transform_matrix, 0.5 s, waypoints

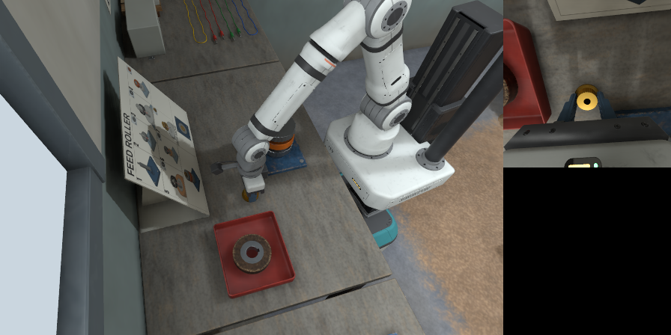R 522 44 23, 0 0 -100, -14 -99 0, 37. Base. Camera 709 458 806, -24 -52 -82, -91 40 1
matrix: 0.990 -0.138 -0.003 0.522 -0.138 -0.990 -0.003 0.044 -0.002 0.003 -1.000 0.023; gripper: 0.037
base: 0.000 0.000 0.000

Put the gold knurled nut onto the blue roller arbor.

matrix: 0.793 0.609 0.002 0.497 0.609 -0.793 -0.001 0.028 0.000 0.002 -1.000 0.094; gripper: 0.028
